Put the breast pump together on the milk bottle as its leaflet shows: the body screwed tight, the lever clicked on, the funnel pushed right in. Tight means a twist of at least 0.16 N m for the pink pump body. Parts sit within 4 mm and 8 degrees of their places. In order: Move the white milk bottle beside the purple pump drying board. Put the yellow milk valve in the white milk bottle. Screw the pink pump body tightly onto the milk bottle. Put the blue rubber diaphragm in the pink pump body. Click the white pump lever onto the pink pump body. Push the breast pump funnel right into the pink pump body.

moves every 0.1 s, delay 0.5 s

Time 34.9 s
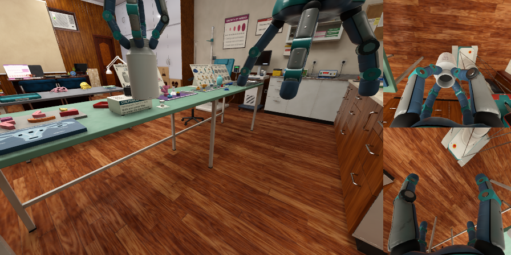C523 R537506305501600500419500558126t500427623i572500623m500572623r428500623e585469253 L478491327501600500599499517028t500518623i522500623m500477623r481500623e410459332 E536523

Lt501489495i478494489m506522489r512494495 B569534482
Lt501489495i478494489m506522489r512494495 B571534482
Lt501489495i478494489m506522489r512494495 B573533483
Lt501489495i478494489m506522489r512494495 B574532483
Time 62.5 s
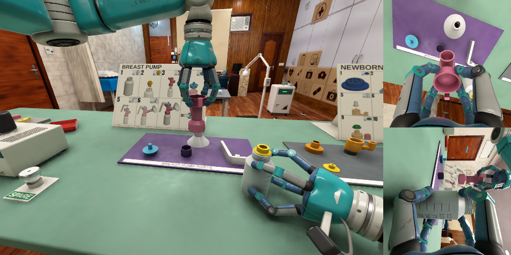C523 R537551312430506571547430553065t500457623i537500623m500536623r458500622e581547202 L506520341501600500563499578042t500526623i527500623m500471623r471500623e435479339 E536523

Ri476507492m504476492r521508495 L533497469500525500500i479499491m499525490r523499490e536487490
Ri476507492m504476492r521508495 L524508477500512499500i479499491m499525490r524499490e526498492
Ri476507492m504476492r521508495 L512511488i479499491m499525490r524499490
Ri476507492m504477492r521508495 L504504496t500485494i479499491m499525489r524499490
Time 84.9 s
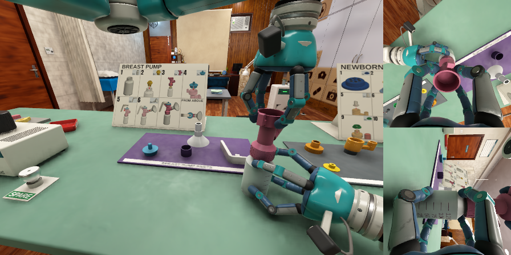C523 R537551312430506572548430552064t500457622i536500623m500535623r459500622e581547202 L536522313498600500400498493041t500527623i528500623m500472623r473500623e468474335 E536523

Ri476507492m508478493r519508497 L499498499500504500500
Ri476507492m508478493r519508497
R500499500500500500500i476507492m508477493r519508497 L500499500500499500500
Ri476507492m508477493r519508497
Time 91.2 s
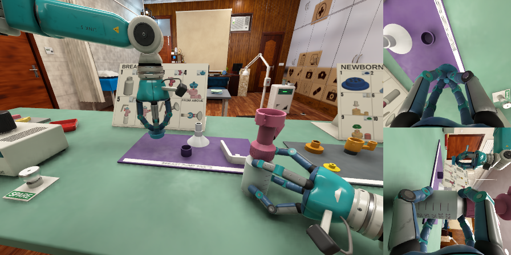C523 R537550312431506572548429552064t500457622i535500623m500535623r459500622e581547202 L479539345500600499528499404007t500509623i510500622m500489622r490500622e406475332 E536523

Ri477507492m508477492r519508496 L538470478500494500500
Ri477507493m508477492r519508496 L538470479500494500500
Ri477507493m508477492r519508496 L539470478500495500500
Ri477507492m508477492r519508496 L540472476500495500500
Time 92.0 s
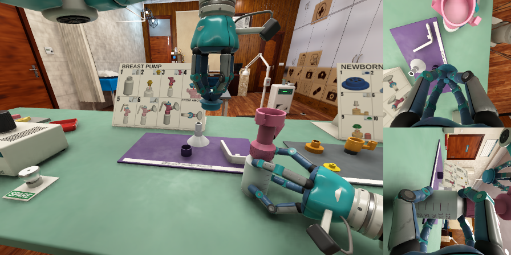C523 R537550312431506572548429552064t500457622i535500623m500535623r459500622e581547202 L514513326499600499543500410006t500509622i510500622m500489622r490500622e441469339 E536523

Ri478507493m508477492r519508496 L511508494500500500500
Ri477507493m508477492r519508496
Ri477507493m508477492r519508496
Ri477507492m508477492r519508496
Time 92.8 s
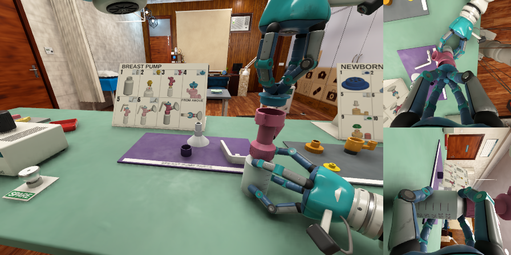C523 R537550312430506572548430552064t500457622i535500623m500535623r459500622e581547202 L536509314499600499549500413006t500509622i510500622m500489622r490500622e468466334 E536523

Ri477507492m508477492r519508496 L500503500t500487492i485501491r515501491
Ri477507492m508477492r519508496 L500503500
Ri477507493m508477492r519508496 L500503500
Ri477507493m508477492r519508496 L500503500
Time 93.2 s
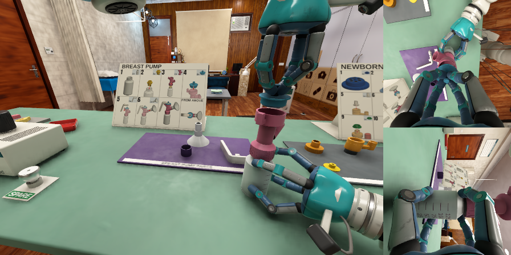C523 R537550312430506572548430552064t500457622i535500623m500535623r459500622e581547202 L536510314502600504549502413006t500509622i510500622m500489622r490500622e467465334 E536523

Ri477507492m508477492r519508496 L499503500
Ri477507492m508477492r519508496 L499503500
Ri477507493m508477492r519508496 L500503500
Ri477507492m508478493r519508496 L500503500
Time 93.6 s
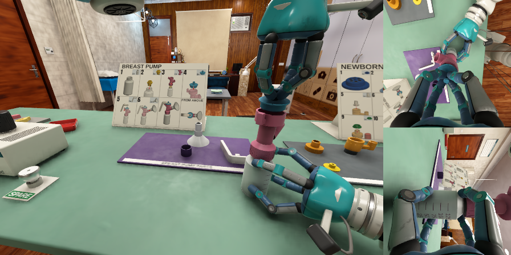C523 R537550312430506572548430552064t500457622i535500623m500535623r459500622e581547202 L536511314505600507549504413006t500509622i510500622m500489622r490500622e466466335 E536523

Ri476507492m508478493r519508496 L500504500
R500499500i476507492m508478493r519508496 L500498500
Ri476507492m508477492r519508496
Ri478507493m508476492r519508496 L500499500
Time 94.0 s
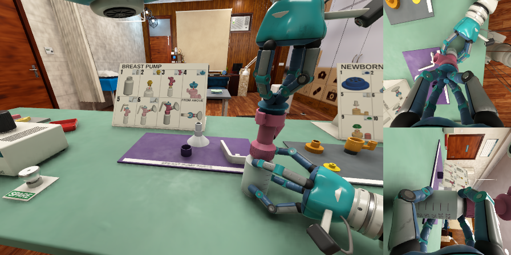C523 R537550312431506572548430552064t500457622i535500623m500535623r459500622e581547202 L536513314505600507549504413006t500509622i510500622m500489622r490500622e466467335 E536523

Ri478507493m508477492r519508496
Ri477507492m508477492r519508496
Ri477507492m508478492r519508496
Ri477507493m508478493r519508496 L500497500i486501492m501518489r515501491
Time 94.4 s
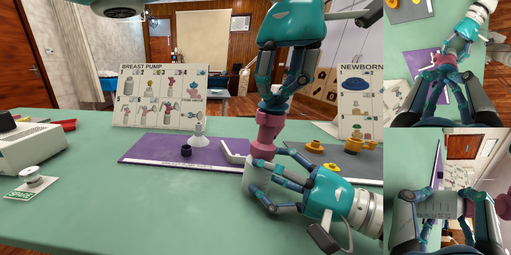C523 R537550312430506572548430552064t500457622i535500623m500535623r459500622e581547202 L537513314505600507549504413006t500509622i510500622m500489622r490500622e466467335 E536523

Ri477507493m508477493r519508496 L500493500
Ri477507493m508477492r519508496 L500492499
Ri477507493m508477492r519508496 L500494499
Ri477507492m508477492r519508496
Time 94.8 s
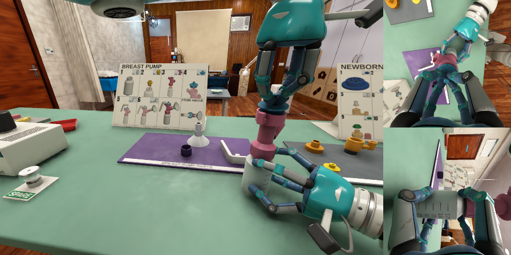C523 R537550312430506572548430552064t500457622i535500623m500535623r459500622e581547202 L536513314505600507549504413006t500509622i510500622m500489622r490500622e466467335 E536523

Ri477507492m508477492r519508496
Ri477507492m508478492r519508496
Ri477507493m508478492r519508496 L499498499499500501500
Ri477507493m508477492r519508496 L499499499496500503500
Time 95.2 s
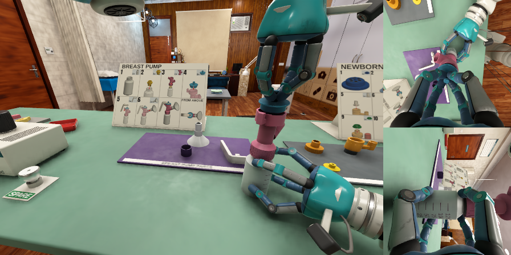C523 R537550312430506572548430552064t500457622i535500623m500535623r459500622e581546202 L537512314505600507549504413006t500509622i510500622m500489622r490500622e466466335 E536523

Ri477507493m508477492r519508496 L500499500495500505500
Ri477507492m508478492r519508496 L500499500495500505500
Ri477507492m508478492r519508496 L500499500496500504500
Ri477507492m508478492r519508496
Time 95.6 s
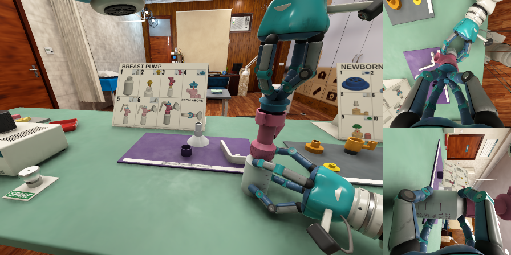C523 R537550312430506572548430552064t500457622i535500623m500535623r459500622e581546202 L537511314504600507549504413006t500509622i510500622m500489622r490500622e467466335 E536523

Ri477507493m508477492r519508496
Ri477507493m508477492r519508496
Ri477507492m508478492r519508496
Ri477507493m508478493r519508496
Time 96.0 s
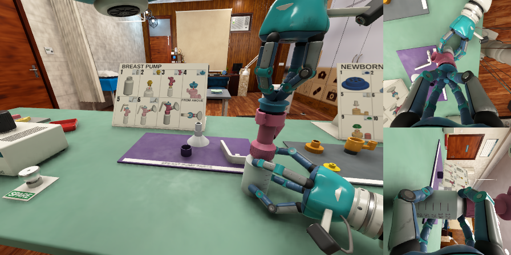C523 R537550312430506572548430552064t500457622i535500623m500535623r459500622e581547202 L536512314498600500549501413006t500509622i510500622m500489622r490500622e468467334 E536523

Ri477507493m508478493r519508496 L500500499500500499500
Ri477507493m508477492r519508496 L499502499
Ri477507493m508477492r519508496 L499503500
Ri477507492m508478492r519508496 L499503500
Ri477507492m508478492r519508496 L499504500
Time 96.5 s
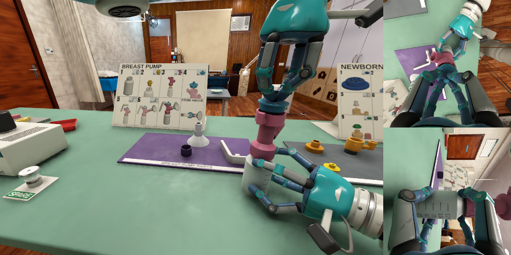C523 R537550312430506572548430552064t500457622i535500623m500535623r459500622e581546202 L536512314497600499549501413006t500509622i510500622m500489622r490500622e469467334 E536523

Ri477507492m508478492r519508496 L499504500t500486491i486501492m501518489r515501491
Ri477507493m508477492r519508496 L499504500
Ri477507493m508477492r519508496 L500503499
Ri477506492m508477492r519508496
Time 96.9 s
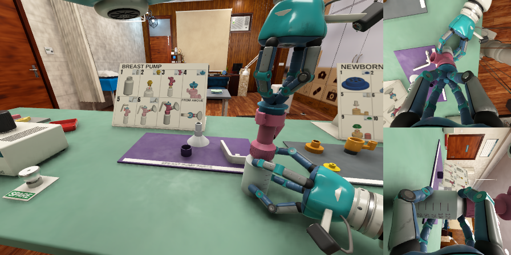C523 R537550312430506572548430552064t500457622i535500623m500535623r459500622e581546202 L536513314498600499549500413006t500509622i510500622m500489622r490500622e468468334 E536523

Ri477506492m508478492r519508496
Ri477506492m508478492r519508496
Ri477506493m508477492r519508496
Ri477506493m508477492r519508496 Lt500492495i492501496m501511494r509501495
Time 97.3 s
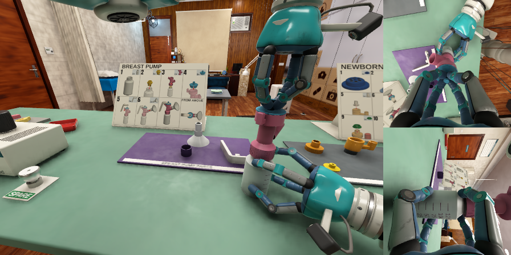C523 R537550312430506572548430552064t500457622i535500623m500535623r459500622e581547202 L536516314498600499549500413006t500509622i510500622m500489622r490500622e468469334 E536523

Ri477506493m508477492r519508496 Lt500499500i499500500m500501500r501500500
Ri477506493m508478492r519508496 Lt500501500i501500500m500499500r499500500
Ri477506493m508478492r519508496 L500499499t500503500i502500500m500498500r497500500
Ri477506493m508477492r519508496 L500499499499500500500t500504500i503500500m500497500r496500500
Ri477506493m508477492r519508496 Lt500508500i508500500m500493500r492500500
Ri477506492m508477492r519508496 L499491499t500512500i513500500m500488500r489500500
Ri477506492m508478492r519508496 L499475499t500510500i510500500m500490500
Ri477506492m508478492r519508496 L497473507501498500500i506500501r493500501
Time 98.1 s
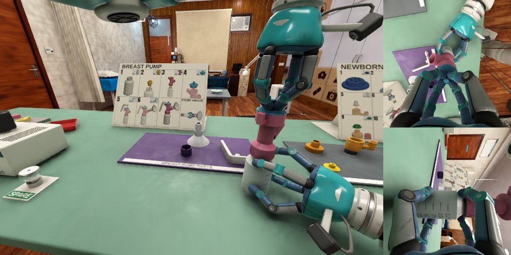C523 R537550312430506572548429552064t500457622i535500623m500535623r459500622e581547202 L536516314498600499549500413009t500510623i511500622m500488623r489500623e468469334 E536523

Ri477506492m508477492r519508496 L494490523500495500500
Ri477506493m508477492r519508496 L491509535500493499500i501500501
Ri478506493m508478492r519508496 L489521538500491499500
Ri478506493m508478492r519508496 L489526537500490500500
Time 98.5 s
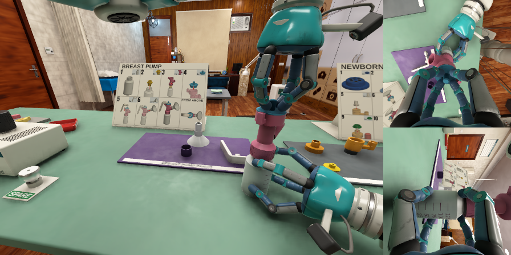C523 R537550312430506572548430552064t500457622i535500623m500535623r459500622e581546202 L536515313498600498549499413023t500518623i518500622m500482623r482500622e468469334 E536523

Ri477506493m508477492r519508496 L489529536501490500500
Ri477506493m508477492r519508496 L490530535501491499500
R499499499i477506493m508477492r519508496 L491532532501491499500
Ri477506492m508477492r519508496 L493535527501490500500
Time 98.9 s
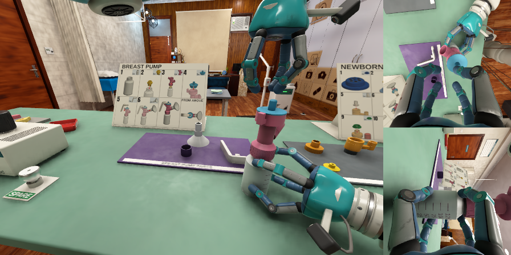C523 R537550313430506572548430552064t500457622i535500623m500535623r459500622e581547202 L534511323498600498554499416035t500524623i524500623m500475623r476500623e464467335 E536523

Ri477506493m508477492r519508496 L494540519500490500500
Ri477506493m508478492r519508496 L496541510500492499500
Ri477506493m508478493r519508496 L498538504
Ri477506493m508477492r519508496 L499528500501498500500
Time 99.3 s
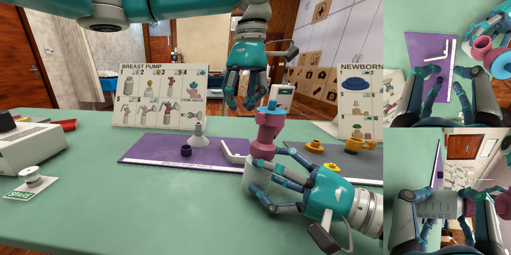C523 R537550312431506572548430552064t500457622i535500623m500535623r459500622e581546202 L529524339499600498566499425036t500524623i524500623m500475623r476500623e457474338 E536523

Ri477506493m507477492r519508496 L500513499
Ri477506493m508477492r519508496
Ri477506492m508477492r519508496
Ri477506493m507477492r519508496
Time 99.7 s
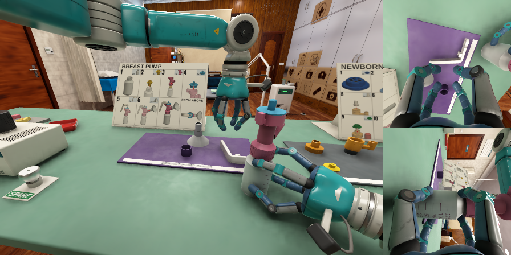C523 R537550312431506572548429552064t500457622i535500623m500535623r459500622e581546202 L527542348500600498576499435036t500524623i524500623m500475623r476500623e455482338 E536523

Ri477506493m507477492r519508496
Ri477506493m507477492r519508496 L500499499
Ri477506493m507477492r520508496 L500509499
Ri477506493m507477492r520508496 L500521499
Ri477506493m507477492r520508496 L501524500
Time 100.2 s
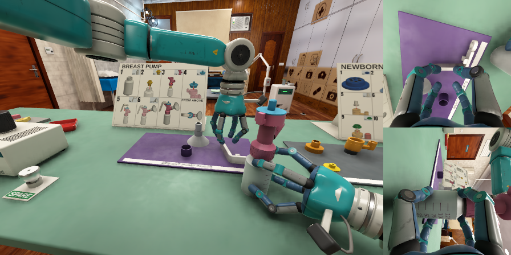C523 R537550312431506572548429552064t500457622i535500623m500535623r459500622e581546202 L527550348500600499577500437036t500524623i524500623m500475623r476500623e456486337 E536523

Ri477506493m507477492r519508496 L501520500
Ri477506493m507477492r519508496 L500511499
Ri477506493m507477492r519508496
Ri477506493m507477492r519508496
Ri477506493m507477492r519508496
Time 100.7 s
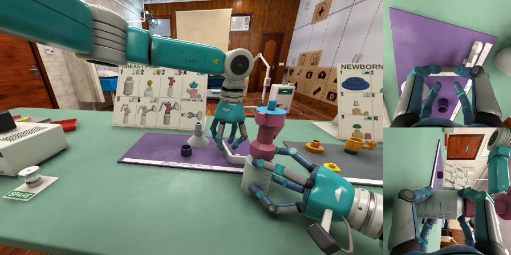C523 R537550312431506572548429552064t500457622i535500623m500535623r459500622e581546202 L527556348500600499577500436036t500524623i524500623m500475623r476500623e456489336 E536523

Ri477506493m507477492r519508496 Lt500498500i496500500m500503500r504500500
Ri477506493m507477492r519508496 Lt500489500i488500500m500511500r512500500
Ri477506493m507477492r519508496 L499497500i488500500r512500500
Ri477506493m507477492r519508496 Lt500489500i489500499m500512500r511500499
Ri477506493m507477492r519508496 Lt500496500m500505500r506500499
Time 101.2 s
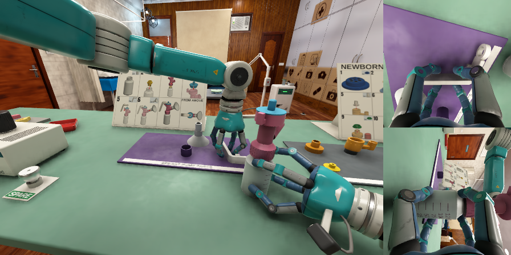C523 R537550312431506572548429552064t500457622i535500623m500535623r459500622e581546202 L527561348500600499577500436036t500524623i524500623m500475623r476500623e457492336 E536523

Ri477506493m507477492r520508496 Li496500498m500503498r505500498
Ri477506493m507477492r520508496 Lt500492495i486500492m500513492r515500492
Ri477506493m507477492r519508496 Lt500485491i478500486m500522486r523500485
Ri477506493m507477492r519508496 L499496499t500483489i475500483m500524484r526500482
Ri477506493m507477492r519508496 L499480500499500499500i476500484m500523485r525500483
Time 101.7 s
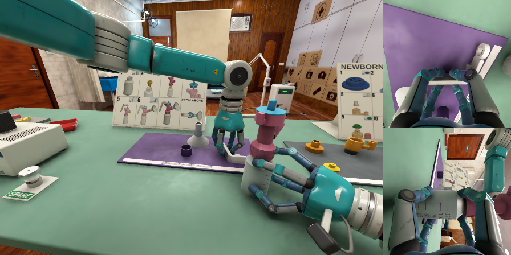C523 R537550312431506572548429552064t500457622i535500623m500535623r459500622e581546202 L527560348500600499577500437017t500514623i514500624m500484624r485500624e457492336 E536523

Ri477506493m507477492r519508496 L500461501498499498500r524500484
Ri477506493m507477492r519508496 L499453498490493492500t500485491
Ri477506493m507477492r520508496 L497454495480487486500
Ri477506493m507477492r519508496 L495460490473484483500
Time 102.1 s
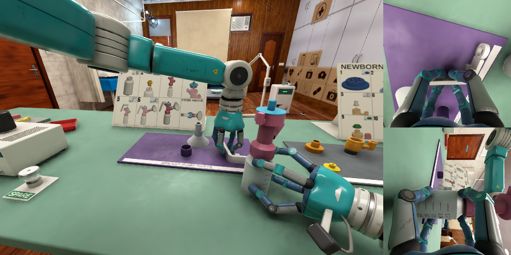C523 R537550312431506572548429552064t500457622i535500623m500535623r459500622e581547202 L527560348500600499577500437012t500512622i512500623m500487622r487500623e457492336 E536523

Ri477506493m507477492r519508496 L495464484470483483500
Ri477506493m507477492r519508496 L494470477468484485500
Ri477506493m507477492r520508496 L494474472467485486500
Ri477506493m507477492r520508496 L494478469466487488500
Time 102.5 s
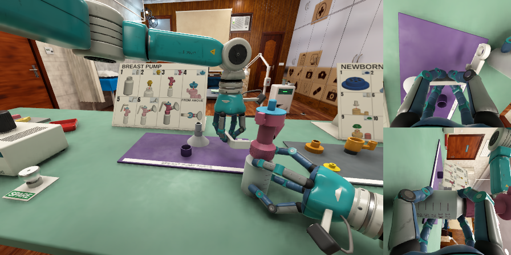C523 R537550312430506572548429552064t500457622i535500623m500535623r459500622e581547202 L527547348506600492580491440011t500512622i512500622m500487622r488500623e453486338 E536523

Ri477506493m507476492r519508496 L495481467465489489500
Ri477506493m507476492r519508496 L496484466463490490500
Ri477506493m507477492r519508496 L497485465463492491500
Ri477506492m507478492r520508496 L497489461464495491500
